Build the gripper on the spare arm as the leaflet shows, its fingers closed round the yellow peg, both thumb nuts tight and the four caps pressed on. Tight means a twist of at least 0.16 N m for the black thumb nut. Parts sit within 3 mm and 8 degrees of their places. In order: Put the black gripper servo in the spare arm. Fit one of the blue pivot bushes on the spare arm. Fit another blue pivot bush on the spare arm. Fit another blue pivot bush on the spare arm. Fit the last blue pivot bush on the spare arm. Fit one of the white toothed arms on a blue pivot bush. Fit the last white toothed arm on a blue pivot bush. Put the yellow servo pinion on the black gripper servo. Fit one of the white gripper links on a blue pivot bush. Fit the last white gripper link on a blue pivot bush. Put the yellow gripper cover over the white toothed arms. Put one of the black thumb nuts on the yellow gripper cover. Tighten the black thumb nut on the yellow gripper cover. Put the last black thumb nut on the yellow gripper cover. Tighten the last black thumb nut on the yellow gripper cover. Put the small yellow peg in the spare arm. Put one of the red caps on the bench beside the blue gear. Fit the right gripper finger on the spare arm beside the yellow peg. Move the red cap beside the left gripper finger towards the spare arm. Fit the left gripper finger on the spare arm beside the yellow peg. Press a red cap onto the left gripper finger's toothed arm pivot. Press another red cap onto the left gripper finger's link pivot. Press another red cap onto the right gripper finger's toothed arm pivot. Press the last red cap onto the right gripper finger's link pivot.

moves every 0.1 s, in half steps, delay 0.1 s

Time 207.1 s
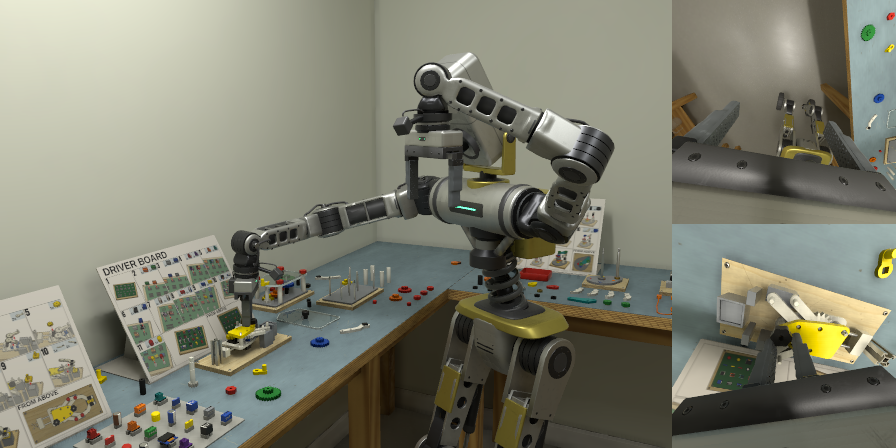C511 R439648639496600500493500400021e493589689 L544552533500600500450500587110e607530518

R526502497498588491500
R524502494498604493500
R522502489498608493500
R521502485497608495500e504518493 L505500497
R518502482495606496500
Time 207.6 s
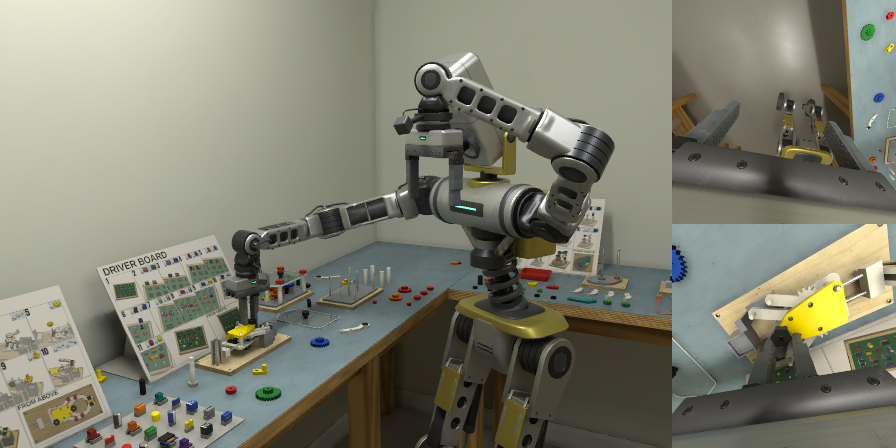C511 R440648641498600502417500444021e494591690 L545552534500600500450500587110e607530518

R512502479495606496500
R509502476494606498500
R503502474496608501500
R497502474495604503500
R492502475495578505500
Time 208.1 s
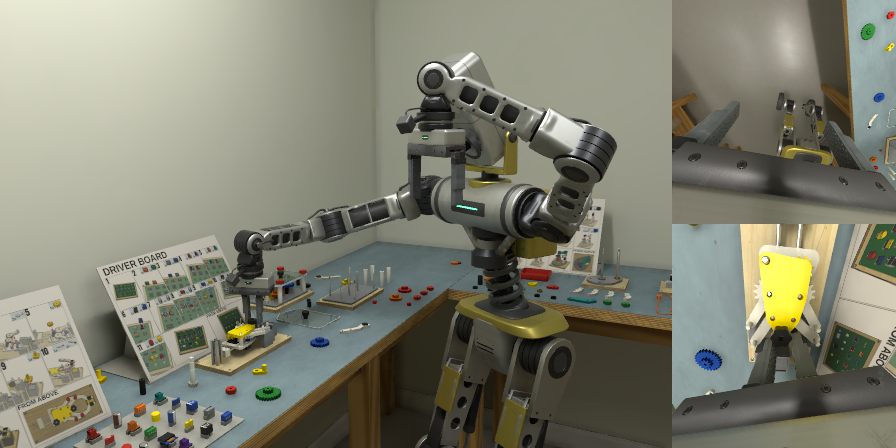C511 R444648642502600503411500545021e495593689 L546552534500600500450500587110e607530518

R488502476495552505500
R486502475495540505500
R484502477494538507500
R481502478494538507500
R481502478494542507500
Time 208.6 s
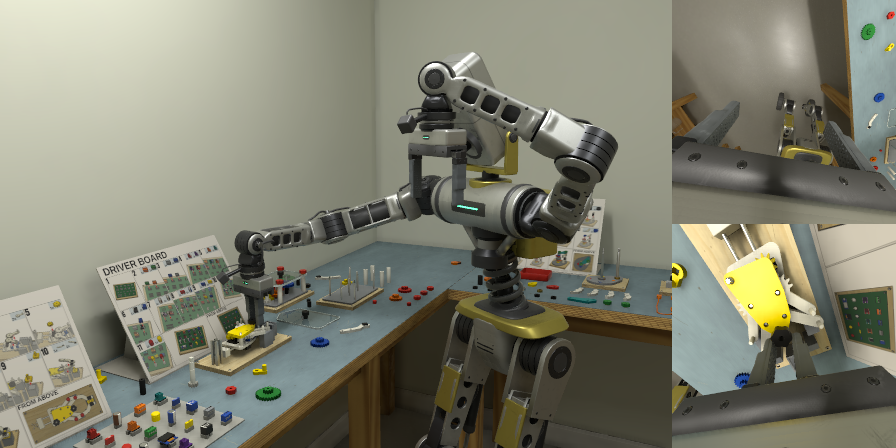C511 R445648641503600503434500575022e495594689 L546552533500600500450500587110e607530518

R479502479496568507500
R478502481495590509500
R477502485495580509500
R474502489497562510500
R494504500500486500500
